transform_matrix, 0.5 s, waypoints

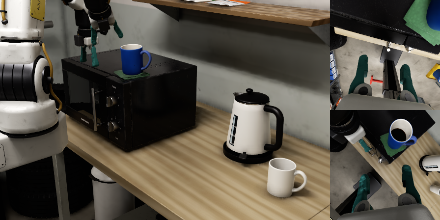R 452 103 1295, 39 32 -86, 86 -47 21, 72. L 467 255 1184, 0 0 -100, 0 -100 0, 72. Camera -245 -1017 1552, 60 71 -36, 77 -64 0
right matrix: 0.334 0.858 0.390 0.452 0.823 -0.467 0.322 0.103 0.459 0.214 -0.863 1.295; gripper: 0.072
left matrix: 1.000 0.001 -0.002 0.467 0.001 -1.000 -0.001 0.255 -0.002 0.001 -1.000 1.184; gripper: 0.072

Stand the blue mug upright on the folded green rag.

done
